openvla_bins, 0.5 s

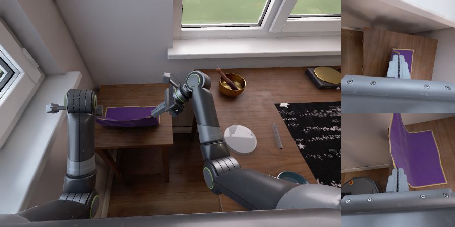R -60 -1 656, -73 48 49, -4 -74 67, 1. L -305 8 647, -31 19 93, -4 -98 19, 2. Camera 1375, 0 -61 -80

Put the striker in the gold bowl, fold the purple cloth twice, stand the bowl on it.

126 119 183 165 153 110 1 125 117 185 96 147 122 0
